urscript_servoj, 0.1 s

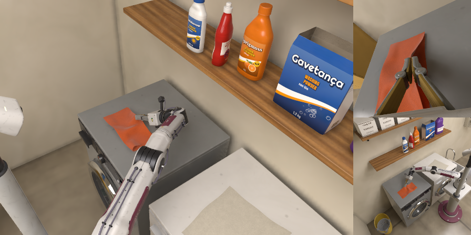R joints -33 77 32 -115 -70 99, 543 622 52, -30 82 -48, 94 16 -31, 1. Camera 10 -355 1117, 45 56 -69, 80 -60 4
servoj([-0.5769, 1.3413, 0.5603, -2.0012, -1.2177, 1.7348])
rq_move(253)

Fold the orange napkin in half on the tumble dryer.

servoj([-0.5759, 1.3927, 0.4628, -2.0419, -1.1913, 1.6769])
rq_move(255)
